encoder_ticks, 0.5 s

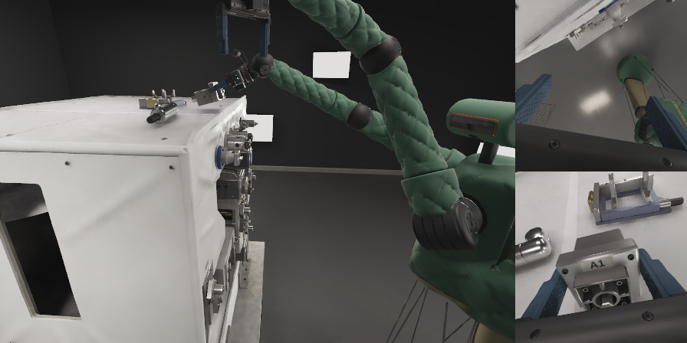R joints 115 -15 -72 49 73 -55 -151, 869 488 1773, 64 64 -43, 71 -71 0, 78. L joints 148 -10 89 76 35 110 102, 493 639 1882, 0 0 -100, 0 -100 0, 110. Torso joints 887. Camera -32 1064 1827, 70 -63 -35, -66 -75 2
3356,1878,1231,2606,2881,1427,329,78,3732,1937,3061,2914,2443,3302,3213,110,887

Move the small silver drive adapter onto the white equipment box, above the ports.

3354,1861,1232,2573,2882,1440,312,69,3732,1936,3062,2914,2443,3301,3214,110,888
